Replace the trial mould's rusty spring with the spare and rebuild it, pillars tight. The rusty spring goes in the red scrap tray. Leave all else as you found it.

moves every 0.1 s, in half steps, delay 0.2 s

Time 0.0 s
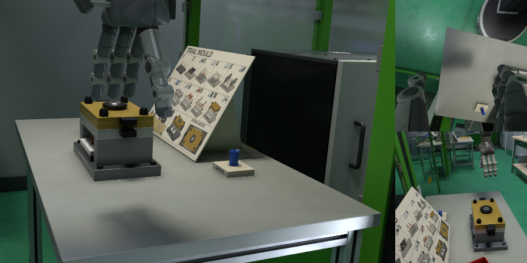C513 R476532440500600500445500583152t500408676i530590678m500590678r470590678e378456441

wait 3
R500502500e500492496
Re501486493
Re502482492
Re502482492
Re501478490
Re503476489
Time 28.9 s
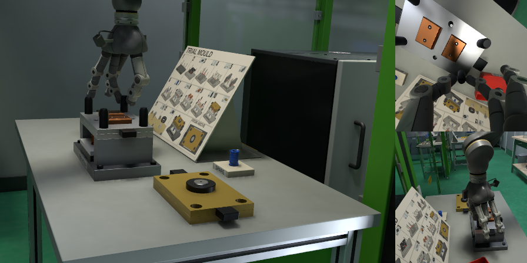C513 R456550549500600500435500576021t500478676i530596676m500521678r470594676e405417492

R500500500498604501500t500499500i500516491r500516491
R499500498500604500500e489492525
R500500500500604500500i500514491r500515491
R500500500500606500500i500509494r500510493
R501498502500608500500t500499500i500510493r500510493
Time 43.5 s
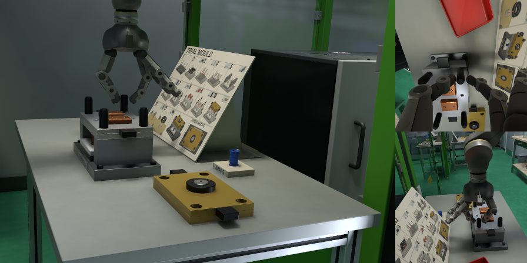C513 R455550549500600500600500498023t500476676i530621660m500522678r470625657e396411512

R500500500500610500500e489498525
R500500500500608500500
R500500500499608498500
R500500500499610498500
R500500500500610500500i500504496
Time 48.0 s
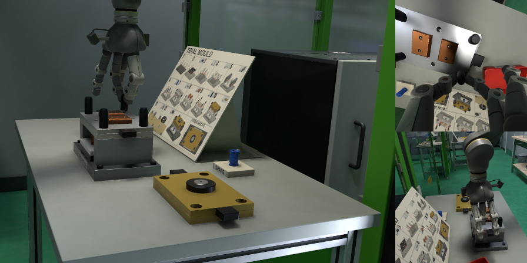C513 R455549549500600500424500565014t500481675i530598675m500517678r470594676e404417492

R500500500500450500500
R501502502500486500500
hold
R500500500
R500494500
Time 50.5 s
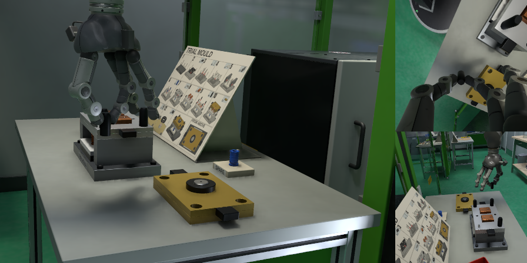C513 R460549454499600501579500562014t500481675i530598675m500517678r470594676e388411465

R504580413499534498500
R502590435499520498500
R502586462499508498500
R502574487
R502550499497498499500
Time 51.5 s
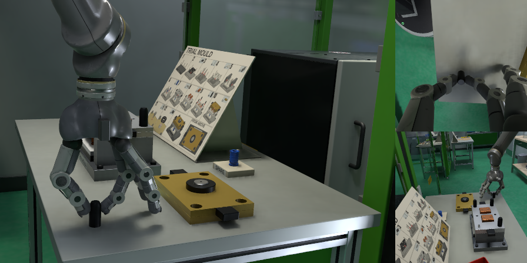C513 R461577435500600500591500541014t500481675i530598675m500517678r470594676e402430452

hold
Rt500512496m500482493
Rt500503499m500495499
Rt500499500m500501500
R500498500t500498500m500502500
R500484500t500497500m500503500
R500466504502502499500
R505448525502516499500i500502499r500502499
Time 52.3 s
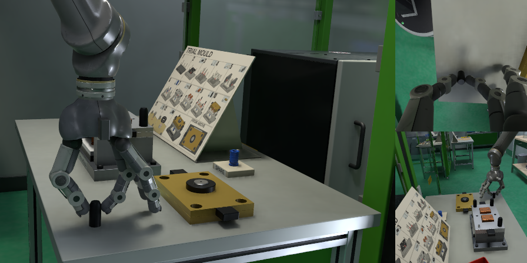C513 R461575436500600500591500541020t500478676i530598675m500521678r470594676e402430453

R506444547500532500500t500499500i500511494r500513494
R511450569498560501500t500499500i500516490m500501500r500517491
R512458583501586502500t500498500i500519487r500520488
R511464585501596502500i500515489m500501500r500517488
R510466584500598500500i500510492r500512491
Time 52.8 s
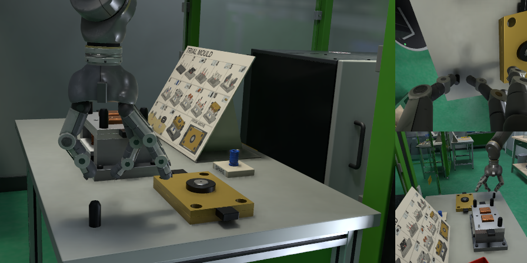C513 R463562450500600500600500497023t500476676i530613666m500522678r470610668e400419467

R512466583500596500500i500505495r500508494
R513466580501594502500i500503497r500505496e497480568
R513468580501594502500e495484565
R512468578500594500500
R513468580500594500500
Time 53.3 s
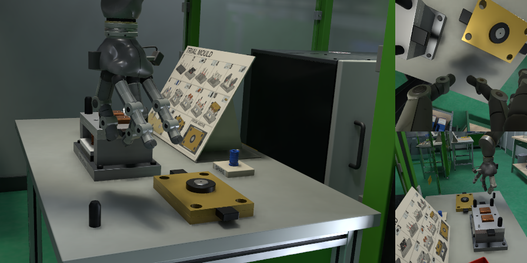C513 R466552475500600500550500413025t500475676i530624657m500523678r470624657e399413488

R512468578500592500500
R511470577500590500500
R512470576500588500500
R511470577500588500500
R511476577500584500500
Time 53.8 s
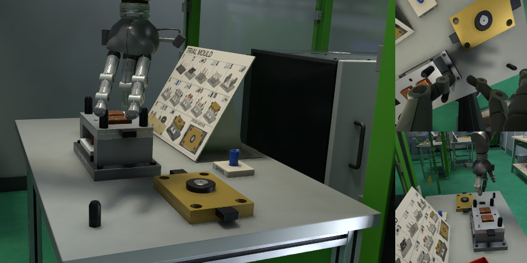C513 R469544494500600500473500404025t500475676i530624657m500523678r470625657e396410507

R511490577500570500500e496506546
R509510566501550502500
R507532537500526500500
R502544512
R501538502
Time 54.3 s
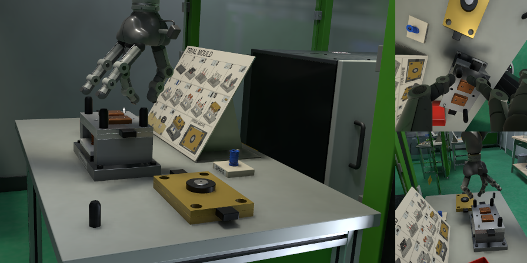C513 R472544512500600500425500434025t500475676i530624657m500523678r470625657e396412519

R500526500
hold
hold
hold
hold
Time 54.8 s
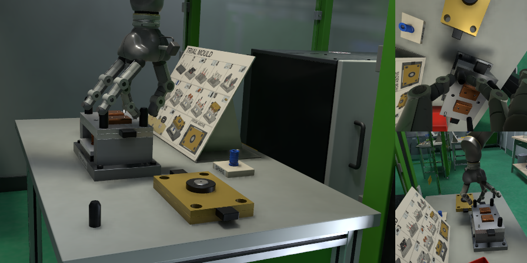C513 R472550512500600500425500434025t500475676i530624657m500523678r470625657e399415520

hold
Rt500504501m500494500
hold
R500500500500498500500t500505500m500494500
R500500500500496500500t500506500m500499500
R500500500500484500500t500501499m500498499
R500500500500464500500t500512495i500497502m500480492r500497503
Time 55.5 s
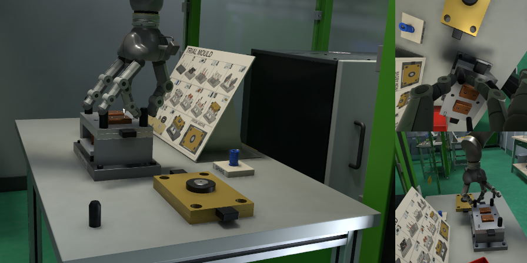C513 R472550512500600500426500433017t500478676i530624657m500519679r470625657e399415520

R500500500500432500500t500523489i500493506m500463481r500493506
R500500500501404502500t500531484i500492506m500453471r500493506
R500500500501392502500i500492506r500492506
R500498500500390500500i500492506r500492506
R500498500502390499500i500492505r500492506
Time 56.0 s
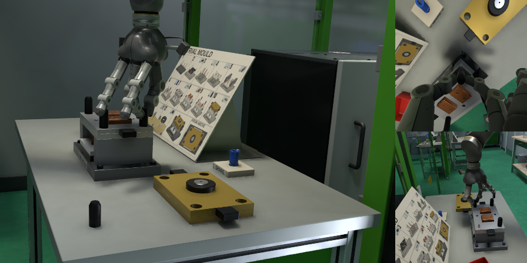C513 R472551512500600500477500403013t500481675i530617663m500517678r470618662e400414513

R500498500502390499500i500492505r500492505e504496454
R500498500500390500500i500492505r500492505
R500498500500390500500i500492505r500492505
R500498500501390502500i500492504r500492505
R500498500501390502500i500491504r500494503
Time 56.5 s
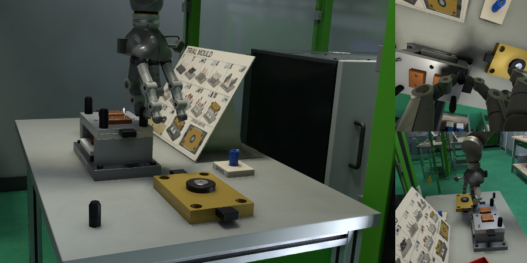C513 R472551512500600499581499442013t500481675i530604671m500517678r470605671e401413502

R500498500501390502500
R500500500500390500500
R500500500500390500500i500498501r500497501
R500498500501390502500e505508456
R500500500501392502500i500499501m500455472r500496501
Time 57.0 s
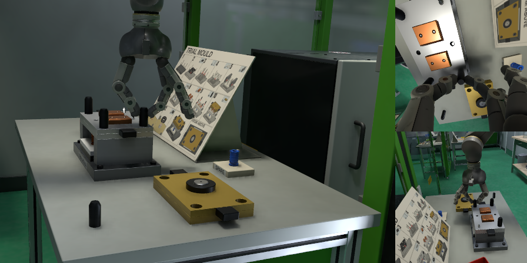C513 R472551512501600499590500544013t500481675i530595675m500517678r470598675e401414493

R500500500501392502500
R500500500500392500500
R500500500500394500500
R500500500500394500500
R500500500500394500500
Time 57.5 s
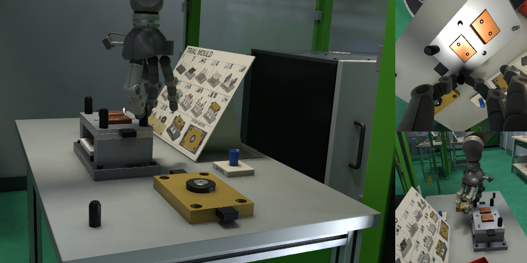C513 R472550512500600500518500598013t500481675i530595676m500517678r470594676e403416483

R500500500500396500500
R500500500498396501500
R501500502498396501500e505516468
R501500502500396500500
R500500500502424499500
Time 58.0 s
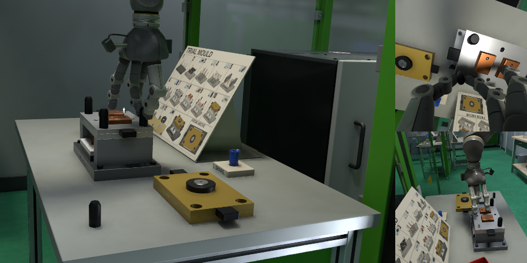C513 R472550512500600500425500566013t500481675i530595676m500517678r470594676e404420474

R500500500500466500500
hold
hold
Rt500521491m500466483
R500500500499504498500t500506498m500489497
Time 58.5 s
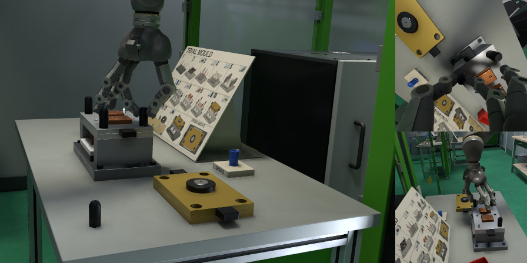C513 R472550512499600500404499527013t500481675i530595676m500517678r470594676e404422471

R500500500499518498500t500499500m500501500
R500500500500536500500t500498500m500502500
R501502502500566500500t500497500m500503500
R500500500500592500500
R500498500500602500500i500502499m500502500r500502499
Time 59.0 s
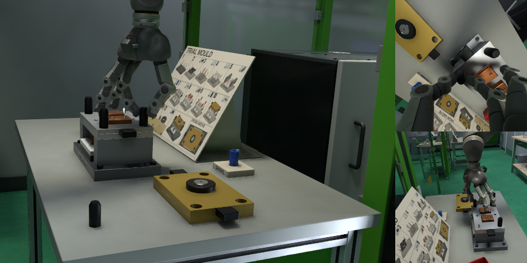C513 R472551512500600500416500554019t500478676i530595676m500520678r470594676e404420474

R500500500500606500500i500506497r500506498
R500500500500606500500i500516491r500517491e497488527
R500500500500604500500t500499500i500517490r500520489
R499498498500604500500i500516490r500518488
R500498500500606500500i500512491r500513490
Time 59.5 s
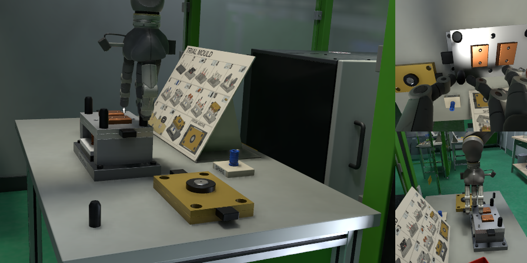C513 R472551512500600500491500600022t500477676i530605671m500522679r470605671e403417482

R498500501500606500500i500510493r500509493
R500500500498608501500i500508494r500506495
R500500500500610500500i500505496
R500500500500610500500r500501499e495494528
R500500500500610500500
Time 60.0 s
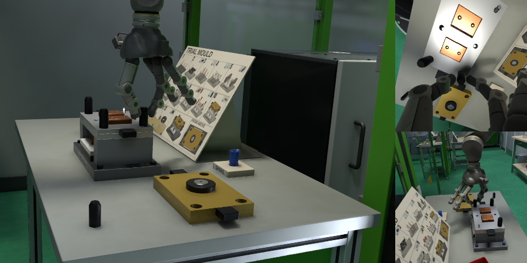C513 R472550512500600500581500558023t500476676i530623659m500522679r470624658e402414492

R500500500500610500500i500501499
R498500501500610500500
R498500501500610500500
R500500500498608501500
R500500500498608501500e497500531
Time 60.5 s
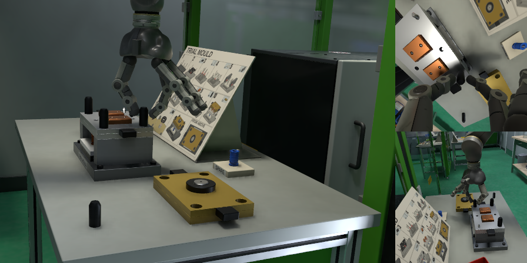C513 R472551512500600501590500456023t500476676i530624657m500522679r470624657e401413502

R500500500499610498500
R499500498499610498500
R500500500500610500500
R501500502500610500500
R500500500500610500500
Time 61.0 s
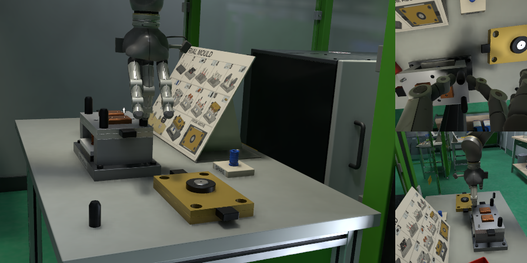C513 R472550512500600500494500400023t500476676i530625657m500522679r470624657e400414511

R498500501500610500500
R500500500498580501500e497504524
R500500500498532501500
R500500500500506500500
R500500500
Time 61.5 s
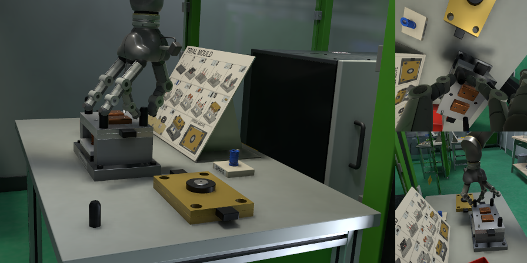C513 R472550512500600500425500434023t500476676i530625657m500522679r470624657e399415519

Rt500501500m500498499
Rt500505500m500494499
R500500500500498500500m500494500
Rt500505500m500499500
R500500500500498500500t500501500m500498500
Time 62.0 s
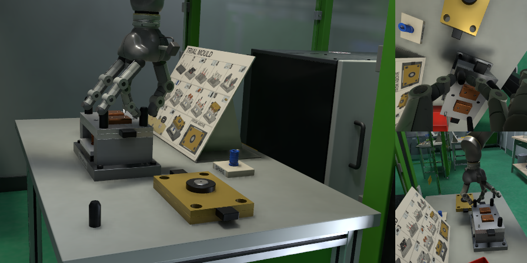C513 R472551512500600500425500434018t500478676i530625657m500519678r470624657e399415519

R500500500500488500500t500507497i500496503m500487495r500497503
R500500500500474500500t500514494i500493506m500476489r500493506
R500500500500446500500t500518492i500492506m500471486
R500498500500414500500i500492506r500492506
R500498500500396500500t500518493i500492506m500472487r500492506
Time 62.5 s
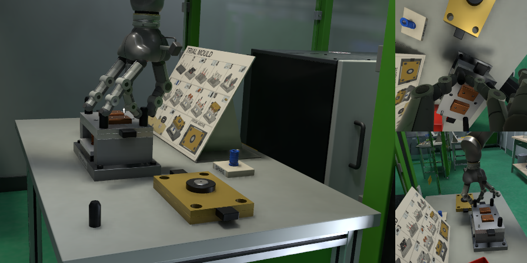C513 R472551512500600500442500418014t500481675i530619662m500517678r470619662e399415517

R500498500502390499500i500492505r500492506
R500498500502390499500i500492505r500492505
R500498500500390500500i500492505r500492505
R500498500500390500500i500492504r500493504
R500498500500390500500i500492504r500492504
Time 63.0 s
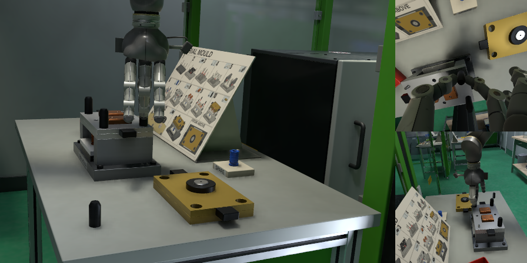C513 R472551512500600500532500405013t500481675i530608669m500517678r470608670e400413507

R500498500500390500500i500493504e505500456
R500498500501390502500r500494503
R500498500501390502500i500496503r500494503
R500498500502390499500
R500498500502390499500
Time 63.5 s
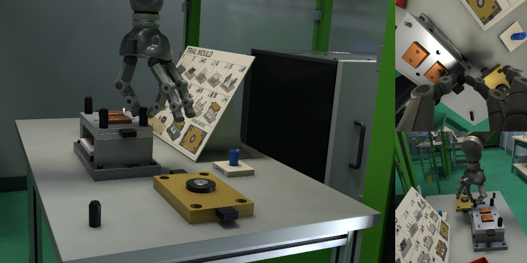C513 R472551512500600500598500482013t500481675i530598675m500517678r470598675e401414497

R500498500501390502500
R500498500498390501500
R500498500500390500500
R500498500500392500500
R500498500500394500500
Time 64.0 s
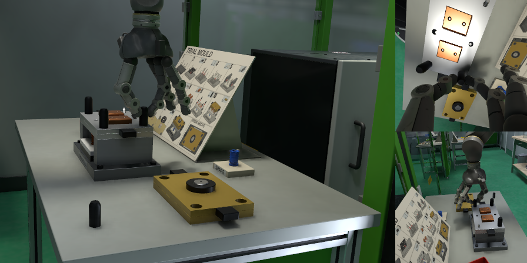C513 R472550512500600500563500578013t500481676i530596676m500517678r470595676e402415487

R500498500500394500500e504514461
R500498500500394500500
R500498500500396500500
R501498502500396500500
R501498502500394500500
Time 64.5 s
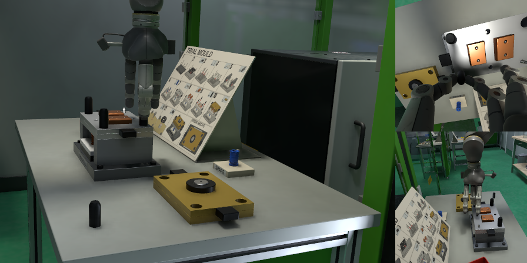C513 R472550512500600500456500590013t500481675i530596676m500517678r470595676e403418478

R500498500500394500500
R501498502500410500500
R500498500500450500500
hold
hold
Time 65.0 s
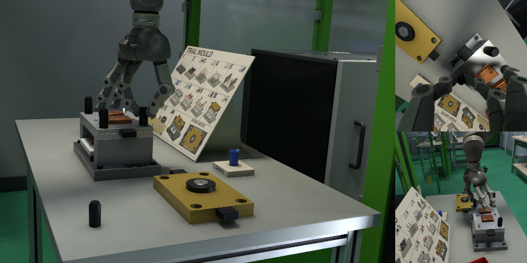C513 R472550512500600500404500528013t500481675i530596676m500517678r470595677e404421471

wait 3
R500496500
hold
hold
Rt500512495i500499500m500481492
R500496500500502500500t500503499i500499500m500495499
R500496500500516500500t500499500i500501500m500501500
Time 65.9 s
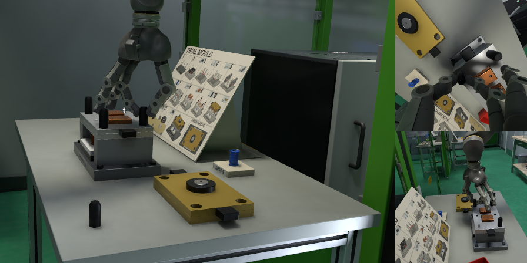C513 R472550512500600500404500528014t500481676i530595676m500518678r470595677e404421471

R500498500500534500500t500498500i500501500m500502500
R498498501500566500500t500497499m500503499
R498500501500594500500e497488523
R498500501500604500500t500498500
R500500500498604501500
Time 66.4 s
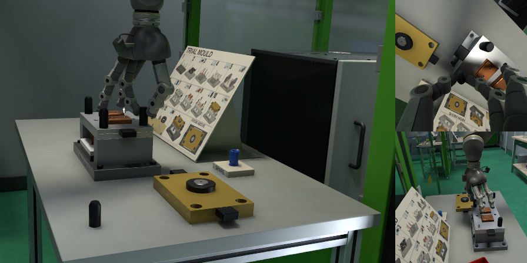C513 R472550512500600500428500569021t500478675i530596676m500521678r470595677e403419475

R500500500498604501500i500505497r500505497
R500500500500606500500i500516491r500517491
R499498498500604500500t500499500i500517490r500517491
R497500499500604500500i500516489r500516490
R501500502500606500500i500513490r500513491e497492527
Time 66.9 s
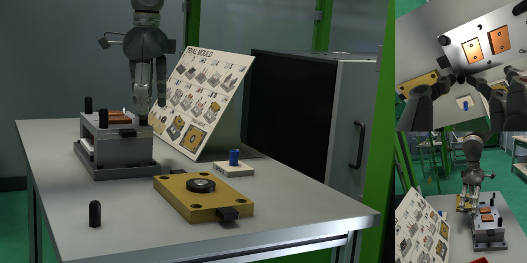C513 R472550512500600500531500595023t500476676i530611668m500522678r470610668e402416484

R501500502500610500500i500511491r500511491
R499500498500610500500r500508493
R497500499500610500500i500504497r500505496
R498498501500610500500
R500498500500610500500r500501499
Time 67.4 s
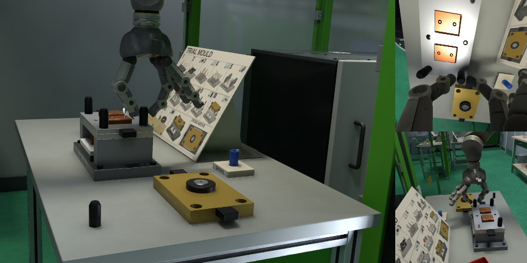C513 R472550512500600500596500530023t500476676i530624658m500522678r470623658e401414493

R500500500500610500500
R500500500500608500500e498498529
R500500500500608500500r500504497
R500500500500610500500
R499500503500610500500r500503497
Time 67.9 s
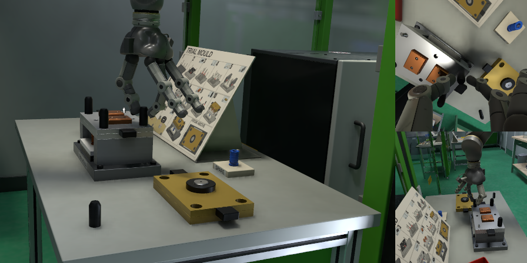C513 R472550512500600501572500431023t500476676i530624657m500522678r470622660e400413503

R501500502498610501500
R500500500498610501500
R500500500500610500500e495502532
R500500500499610498500
R499500498497608499500
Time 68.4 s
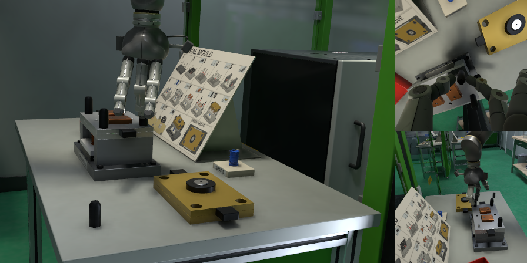C513 R472550512500600501463501407023t500476676i530624657m500522678r470625657e399414513

R498500501500580500500
R501500502500534500500
hold
hold
hold
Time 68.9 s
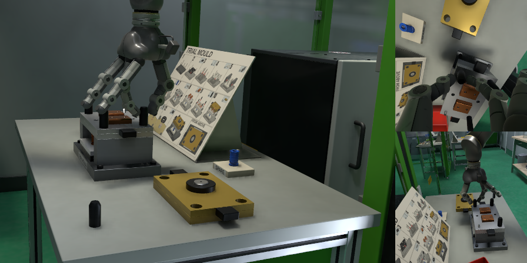C513 R472550512500600500425500434023t500476676i530624657m500522678r470625657e399415520

hold
R499500498500500500500
hold
R500502500
hold
R500500500
hold
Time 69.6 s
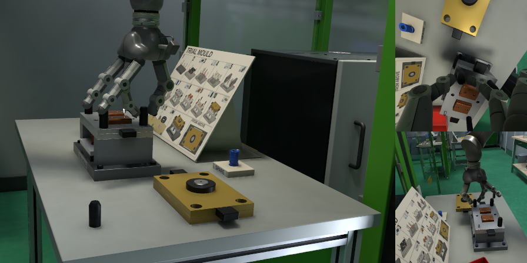C513 R472550512500600500425500434023t500476676i530624657m500522678r470625657e399415519

Rt500504500m500496500
hold
Rt500504500
R500500500500498500500t500504500m500501500
R500500500500494500500t500504499m500493498r500498501
R500500500500482500500t500510496i500496503m500482493r500493506
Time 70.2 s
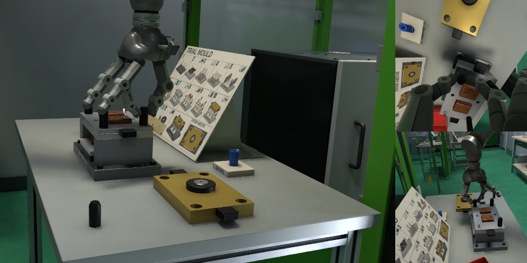C513 R472550512500600500425500433018t500479676i530624657m500520678r470625657e399415519

R499500498500462500500t500517493i500492506m500473488r500493506
R500500500500430500500t500517492i500492506m500473487r500492506e502494467
R500498500500402500500t500518492i500492506m500473487r500492506
R500498500500392500500i500492506m500473488r500492506
R500498500500390500500i500492505r500492505
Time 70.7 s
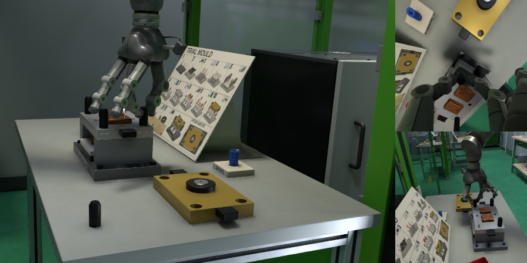C513 R472550512500600500469500405013t500480675i530616664m500517677r470615664e399414513

R500498500500390500500i500492505r500492505
R500498500503390501500i500492505r500492505
R500498500503390501500i500492505r500492505
R500498500500390500500i500492504r500492504
R500498500500390500500i500493503r500493503
